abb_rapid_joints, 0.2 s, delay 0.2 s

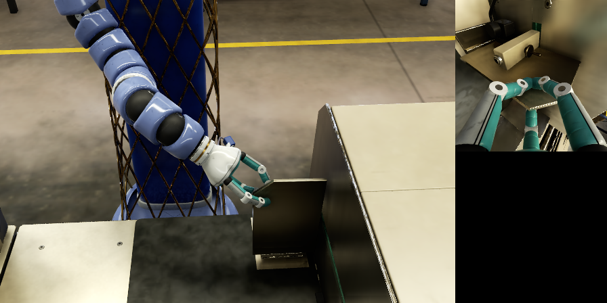R joints -8 8 -15 25 18 -30 -33, 738 273 1085, 29 79 -54, 48 37 80, 4, tips 0 -4 145, 4 4 146, -18 10 146. Torso joints 755. Camera 1493 157 1869, -75 4 -66, 5 100 -1
MoveAbsJ [-8.3,7.9,-15.0,24.9,18.0,-30.2,-33.0], vmax, fine, tool0;
g_MoveTo 4.4;
Set_thumb [0.0,-4.4,144.5];
Set_index [3.9,4.2,145.5];
Set_middle [-17.6,10.4,146.5];
Set_torso [755.4];

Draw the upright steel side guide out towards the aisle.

MoveAbsJ [-9.2,6.2,-14.2,26.8,17.4,-30.0,-33.4], vmax, fine, tool0;
g_MoveTo 46.0;
Set_thumb [0.0,-28.4,146.4];
Set_index [27.4,16.1,146.4];
Set_middle [-30.0,16.9,146.8];
